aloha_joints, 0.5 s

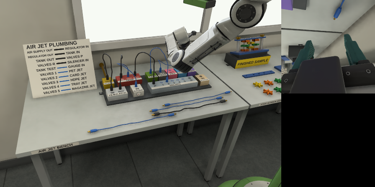R joints -19 36 62 77 -59 -68 -131, 796 -332 105, 5 -62 -79, 100 9 -1, 68. Torso joints 546. Base. Camera -57 862 755, 62 -54 -57, -65 -76 2
[-0.338, 0.624, 1.081, 1.339, -1.037, -1.193, -2.287, 0.73, 0.546, 0.000, 0.000, 0.000]

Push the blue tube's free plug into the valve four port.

[-0.228, 0.552, 0.961, 1.146, -1.148, -0.890, -2.147, 0.73, 0.546, 0.000, 0.000, 0.000]
